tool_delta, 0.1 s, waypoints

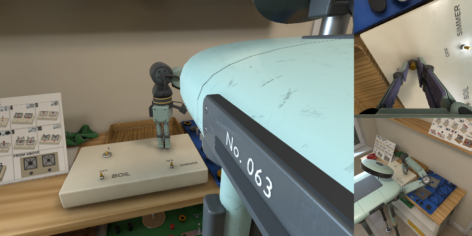R -56 351 620, 0 100 0, -16 0 -99, 22. Base. Camera 443, -1 39 92, 100 4 0

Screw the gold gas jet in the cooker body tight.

R500500500500500501489 B500500500
